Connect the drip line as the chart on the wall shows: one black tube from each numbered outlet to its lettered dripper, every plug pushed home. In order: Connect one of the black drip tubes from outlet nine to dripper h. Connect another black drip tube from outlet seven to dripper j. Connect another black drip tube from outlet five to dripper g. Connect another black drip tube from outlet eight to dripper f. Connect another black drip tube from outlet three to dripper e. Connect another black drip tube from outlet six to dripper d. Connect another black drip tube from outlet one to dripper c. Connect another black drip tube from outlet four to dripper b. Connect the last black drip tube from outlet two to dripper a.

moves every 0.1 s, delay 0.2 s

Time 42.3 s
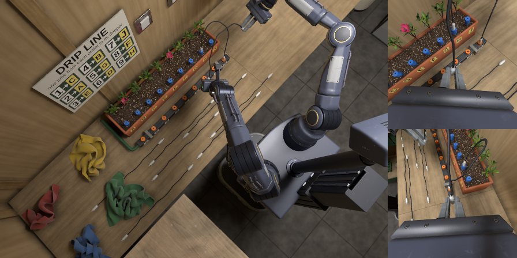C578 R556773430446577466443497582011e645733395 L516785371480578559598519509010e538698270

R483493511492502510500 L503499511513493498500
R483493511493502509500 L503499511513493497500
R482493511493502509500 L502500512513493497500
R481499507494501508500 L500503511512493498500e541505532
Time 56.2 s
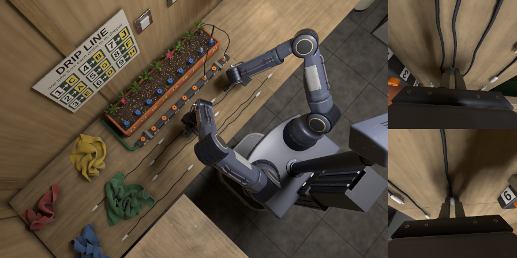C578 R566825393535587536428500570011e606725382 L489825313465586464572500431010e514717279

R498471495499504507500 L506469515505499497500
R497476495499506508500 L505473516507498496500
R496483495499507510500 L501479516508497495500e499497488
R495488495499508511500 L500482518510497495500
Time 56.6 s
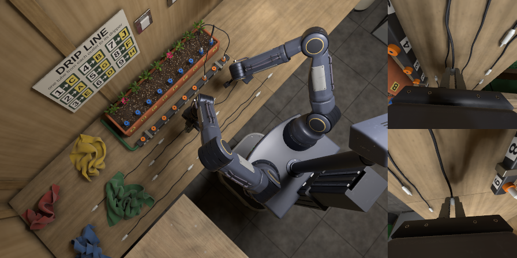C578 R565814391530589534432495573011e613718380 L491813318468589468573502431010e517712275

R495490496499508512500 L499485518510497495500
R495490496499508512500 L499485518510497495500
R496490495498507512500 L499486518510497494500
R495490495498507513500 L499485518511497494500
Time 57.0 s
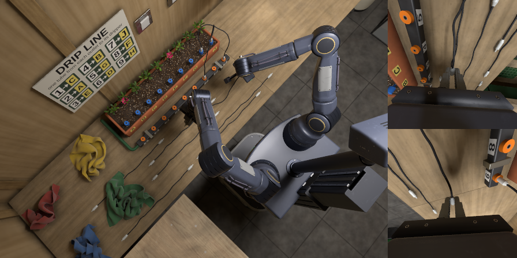C578 R563808390519594530442486580011e619714378 L491805325476595479576505435010e517711270

R496490495499508513500 L499485518511497495500
R496490495499508512500e516493497 L499484518511497495500
R496490495499508512500 L499485518510497494500
R496490496498508513500 L499485518510497494500
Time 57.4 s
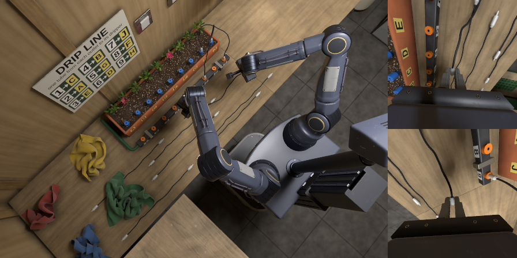C578 R561804388505596527454478586011e627710375 L490799333485599493579508439010e516711267

R497491495498508512500 L499486519510497495500
R497491495499508512500 L499485519511497495500
R495491495499508512500 L500485520511497494500
R495490495499507512500 L499485519510497494500
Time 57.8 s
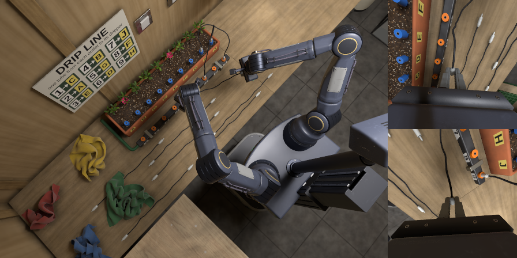C578 R559801386491596525469474591010e633706373 L490793341493600507582510444010e514711265

R496490496498508513500 L499485520510498494500
R497490495498508513500 L499485519510498495500
R496490495499508512500 L500485519511497495500
R495491495499508512500 L500486520511497494500
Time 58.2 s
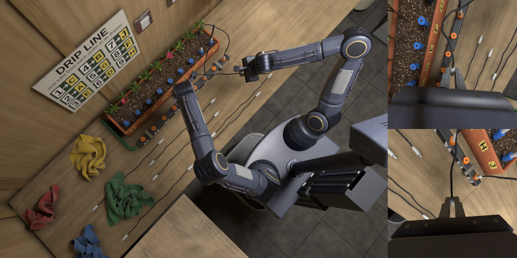C578 R557797385477594525484471594011e639703369 L489787350501598521585510449010e513713264

R492494494499507512500 L500490520511497494500
R490497494499507513500 L500494520511497494500
R489499494499508512500 L501496519511497494500
R489498493499508512500 L501497520511497494500
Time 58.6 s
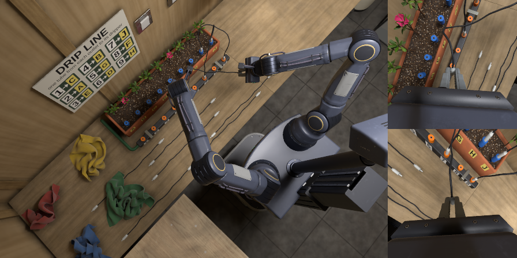C578 R554794383464589527500471596011e643700364 L489782358507593536588510454010e510715264

R489498493499508512500 L501498520511497495500
R489499493499508513500 L501497520511497495500
R489499493499508513500 L501497520511496494500
R488499492498508512500 L501497521511496494500
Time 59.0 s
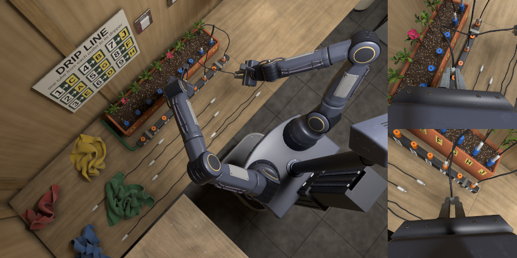C578 R549793380452582531516474595011e641699362 L489781367513586550591510460010e507718264

R488498493498508512500 L502497521511497494500
R489498493499508513500 L502497521511497494500
R489498492499508513500 L502497520511497494500
R488498493499508513500 L502497520511497494500
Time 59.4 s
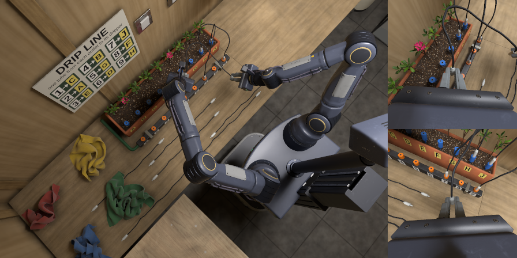C578 R544793378442574535531480593011e638699362 L489780376517576563594507466010e504723265

R488498493499508513500 L502498520511497494500
R487499493498508512500 L502498521511497494500
R484501491498507511500 L504501521509497496500
R479504488499506510500 L506506521508498496500
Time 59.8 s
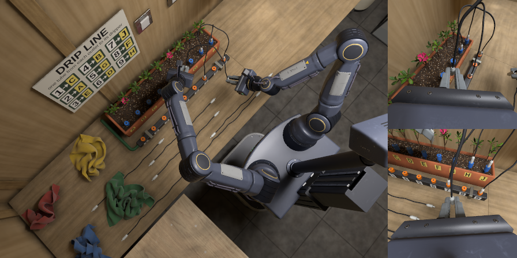C578 R539793375434562541544488589011e633702367 L490779385520563575596504471010e500729266

R473507485500505508500 L508511522506499497500
R467509482500504507500 L509517523504499498500
R468510482500503505500 L510519522502499499500
R472510484500502504500 L510519520502499499500
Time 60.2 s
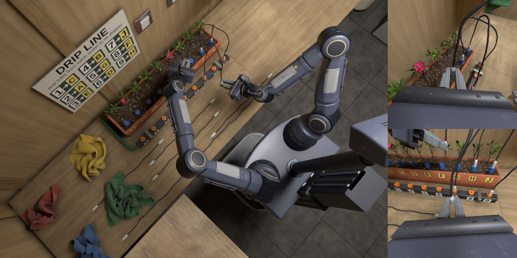C578 R530794370430554546553497585010e620709373 L492782394522553582597501474010e497736270

R479509488 L508518515
R485508492 L506516509
R493504496 L503509503
R498501498
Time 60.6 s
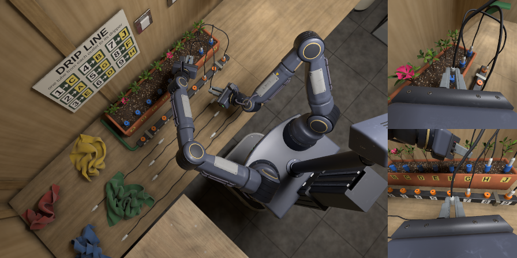C578 R518799364428550549556500583011e604718374 L495790403522550584597500475010e496743278

hold
hold
hold
hold
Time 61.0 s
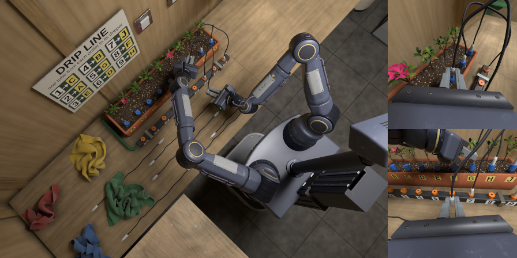C578 R516800363428550549556500583011e601719374 L496793404522550584597500475010e496745279

hold
L501500500
L501501499
L502503499
L502504499
L501504499
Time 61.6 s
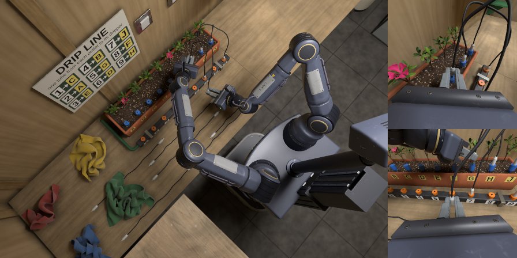C578 R516800363428550549556500583011e602719374 L496793404522550584597500475010e496745279

L501504499
L501506499
L501507499
L502508499
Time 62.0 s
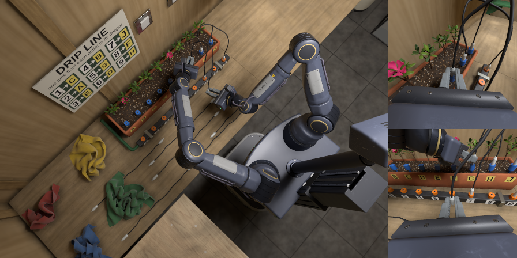C578 R516800363428550549556500583011e602719374 L496795403522550584597500475010e495746279

L502509499
L502509499
L502509499
hold
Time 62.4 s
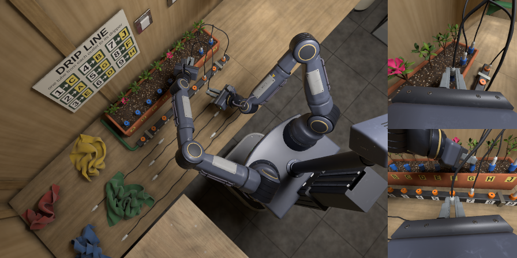C578 R516800363428550549556500583011e601719374 L496796403521549585597500475010e495747279

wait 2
L502506499
L502505499
L502503499
L502502498
L502500498
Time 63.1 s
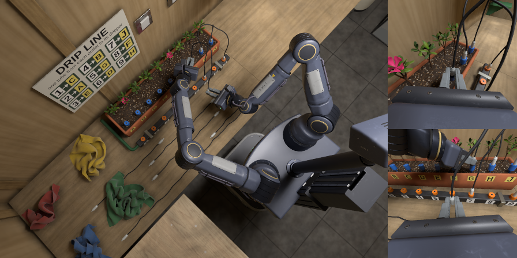C578 R516800363428550549556500583011e601719374 L496797403521549585597500475010e495748279

L502499498
L502497498
hold
hold
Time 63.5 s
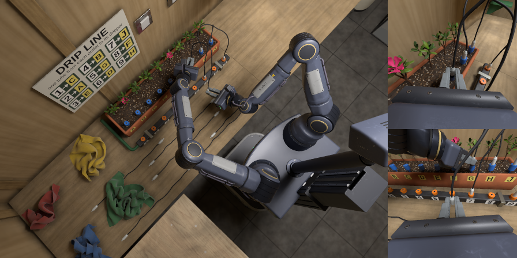C578 R516800363428550549556500583011e602719374 L496797403521550584597500475010e495747279

hold
hold
hold
L501497499
L501498499
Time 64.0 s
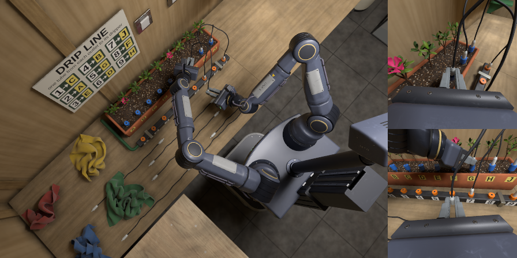C578 R516800363428550549556500583011e602719374 L496797403521550584597500475010e495747279

hold
L502499499500500500514
L502499499500500500508
hold
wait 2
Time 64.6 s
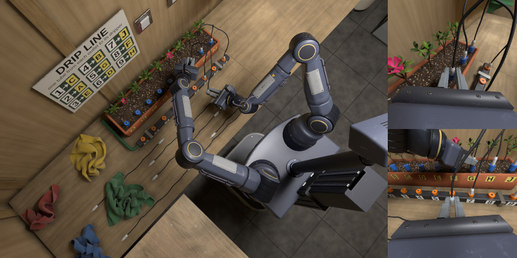C578 R516800363428550549556500583011e602719374 L496797403522550584597500475023e495747279

hold
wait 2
L499497494
L498495487
L495492479
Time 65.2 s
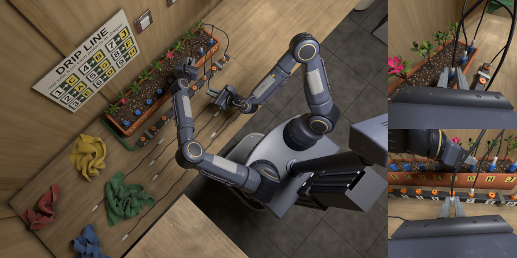C578 R516800363428550549556500583011e602719374 L496797403522550584597500475018e495747279

R500499499500501500500 L493489474
L490488471500501500500
R499499499 L487486471500502500500
R498499499500501500500 L485486470500502500500
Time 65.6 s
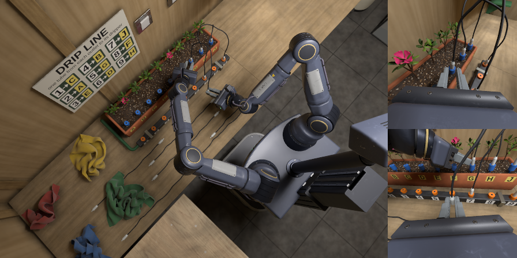C578 R516800363428550549556500583011e601719374 L494794396521550584597500475018e494744271

R497499499 L486486470500503500500
R497499498500501500500 L485486468500503500500e496501473
R497499499500501500500 L485486469500503500500
R496499499500501501500 L485487470500503500500
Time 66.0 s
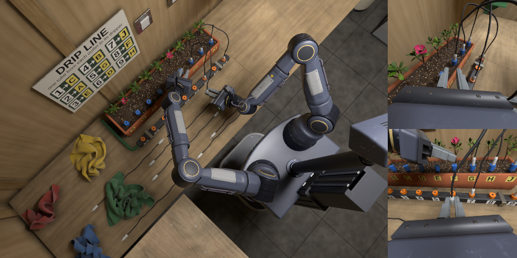C578 R515800363429550550557500582011e600720373 L488789383524550583596500472018e492741260

R496499499500501501500 L484486470500503500500
R494500498500501500500 L484487471500503500500
R491501497500501500500 L484490471500503500500
R485503497 L484495470500504500500
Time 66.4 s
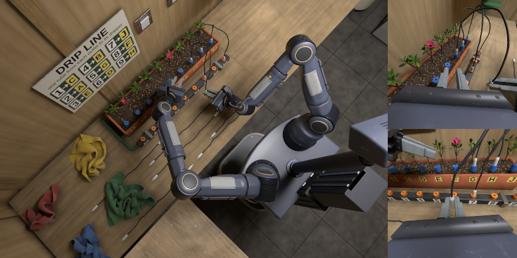C578 R513800362430550551559500581011e598720373 L481783371527550582595500469018e492741249

R479504498 L484500469500504500500
R475505498 L484503469500504500500
R474506497 L485504468500505500500
R474506497 L485505468500505500500
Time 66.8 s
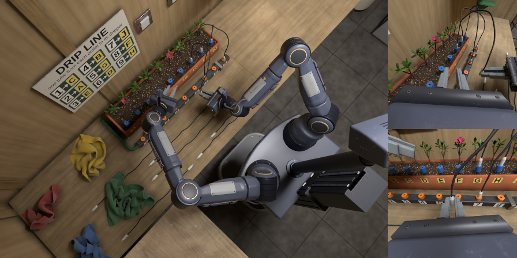C578 R506801362430550551559500580011e594723371 L474781358531550581593500464018e492742241

R475505497 L486504470500505500500
R477507498 L488503474500504500500
R479509498 L491502481500503500500
R483510500 L495501489
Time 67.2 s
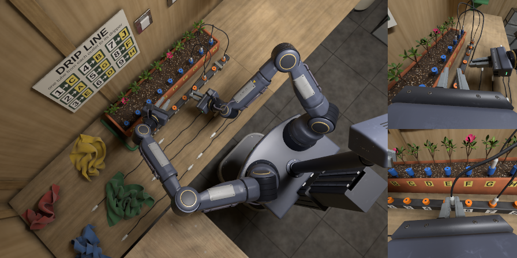C578 R495804360430550551559500580011e586729369 L467783345536550578591500458018e491745235

R488509501 L498500495
R495505501 L501499499
hold
hold
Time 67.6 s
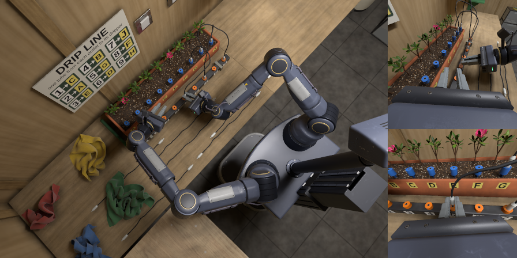C578 R487808360430550551559500580011e581734367 L463784339538550578590500455018e491747233

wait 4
R502498501 L502498501
hold
hold
L502499500
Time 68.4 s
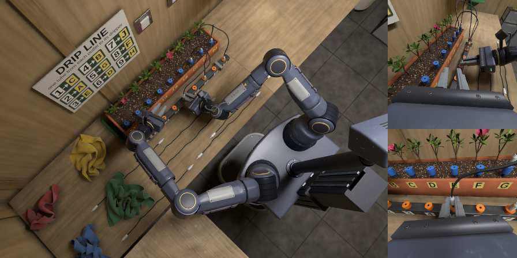C578 R487808361430550551559500581011e580734367 L463784340538550577590500455018e491746234

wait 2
R501500500
R502501499
R502503499
R502504499
R502505500
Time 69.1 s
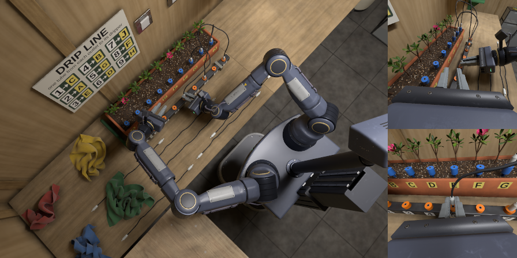C578 R487809360430550551559500581011e580734367 L464784340538550577590500455018e491746234

R502505500
R502506500
R502507500
R502507500
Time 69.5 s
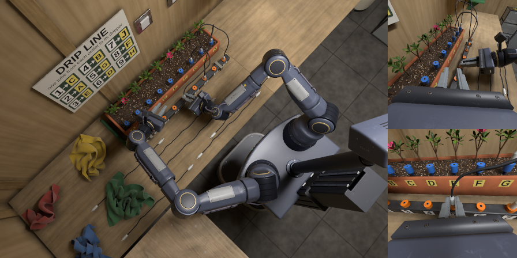C578 R487811360430549551559500581011e580736367 L464784340538550577590500455018e491746234

R502508500
R502508500
R502507500
hold
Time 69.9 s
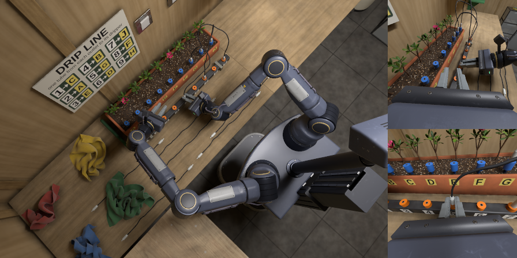C578 R487812360429548552559500581011e579737367 L464784340538550577590500455018e491746234

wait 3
R502504500
R502502500
R502501500
R502499500
R502498500
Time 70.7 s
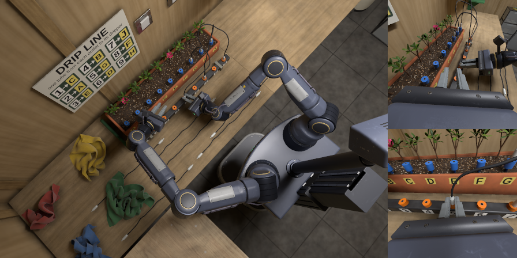C578 R487813360429549552559500581011e579737367 L464784340538550577590500455018e491746234

R502497500
hold
hold
hold
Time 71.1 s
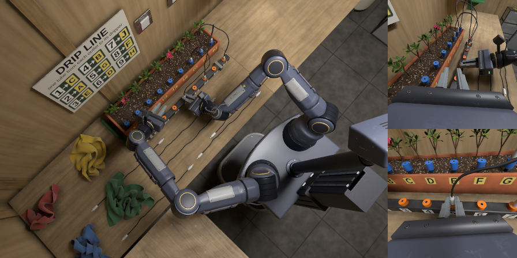C578 R487813360430550551559500581011e579737367 L464784340538550577590500455018e491746234

hold
hold
hold
R502497500500500500515
R502497500500500500507
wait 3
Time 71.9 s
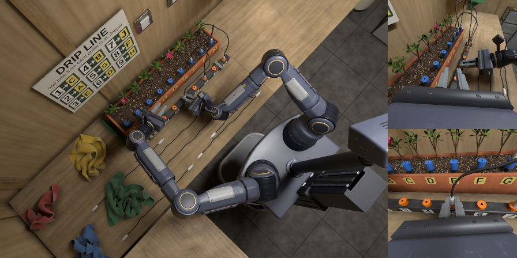C578 R487813360430551551559501581013e579736367 L464784340538550577590500455018e491746233

hold
hold
hold
hold
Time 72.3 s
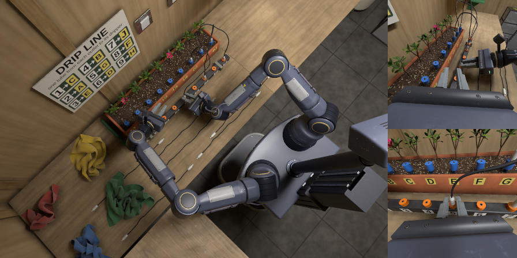C578 R487812360430550551559500581018e579736367 L464784340538550577590500455018e491746234

hold
R502500500
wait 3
R504498498 L500499495497501502500
R508497495 L498500489495501504500
R513495491 L496500484492501506500
R516494490 L494502480490502507500
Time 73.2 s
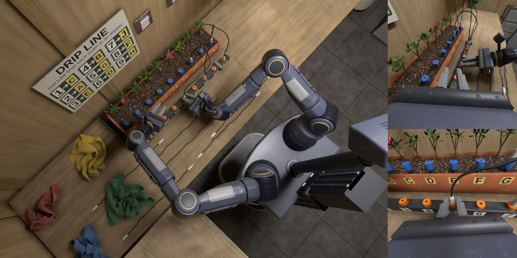C578 R488812360430550551559500581018e579736367 L463784338538553576589501455018e491746234

R517494489500499499500 L494502479488502508500
R516494490501499497500 L494502478488502509500
R515494491501497495500 L495502478488502508500
R513494493501495494500 L496503480489502508500
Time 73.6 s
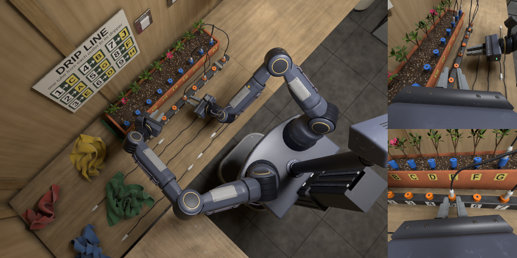C578 R494810355430551550558500581018e581733367 L460785330533567566588503453018e494740234

R512495495500494491500 L497504482490502507500
R511494497501493489500 L498505484490502507500
R510494498501492488500 L498506485491502506500
R510494499501492487500 L499506486491502506500
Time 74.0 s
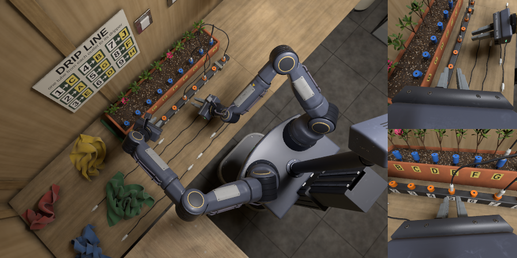C578 R499808353433558546552493585018e585728367 L458787322527579554586505449018e497733234

R509494500501492487500 L499505486491502506500
R509494501501491486500 L499505486491501507500
R509495500501491486500 L499506486491501507500
R508495499501491487500 L499506486491502506500e502496501
